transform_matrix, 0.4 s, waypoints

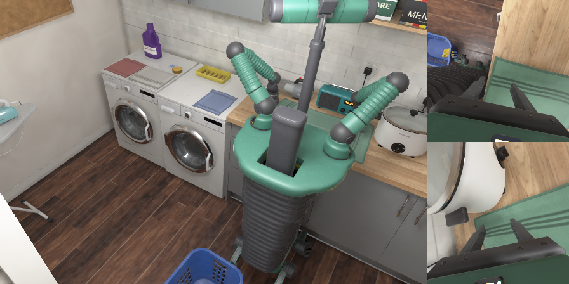R 531 -250 1009, 41 -30 -86, -90 0 -43, 66. L 318 266 1002, 0 0 -100, 100 0 0, 67. Base. Camera -1240 -322 2205, 64 40 -66, 54 -84 1
right matrix: -0.130 -0.903 0.410 0.531 -0.954 0.002 -0.298 -0.250 0.269 -0.430 -0.862 1.009; gripper: 0.066
left matrix: 0.003 1.000 -0.002 0.318 1.000 -0.003 0.001 0.266 0.001 -0.002 -1.000 1.002; gripper: 0.067
base: 0.000 0.000 0.000

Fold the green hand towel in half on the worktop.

right matrix: -0.009 -0.997 0.074 0.366 -0.998 0.005 -0.059 -0.264 0.058 -0.074 -0.996 1.005; gripper: 0.067
left matrix: 0.003 1.000 -0.001 0.318 1.000 -0.003 0.001 0.266 0.001 -0.001 -1.000 1.002
